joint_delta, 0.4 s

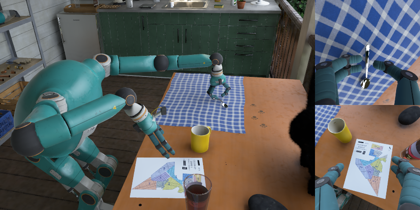R joints 125 97 -76 120 95 -65 119, 550 -247 169, 47 24 -85, 43 -90 -1, 112, tips 0 -65 145, 12 64 146, -12 64 146. L joints 105 53 -43 34 -116 89 27, 726 400 18, 15 3 -99, 89 43 15, 22, tips 0 20 130, 12 -19 130, -12 -19 130. Torso joints 309. Camera 736 -1013 783, -22 83 -50, 97 24 -4

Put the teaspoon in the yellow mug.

R499496500495500499498501t500499500i500500500m500500500 L489480495462500471486500t500500500i500500501m500500501
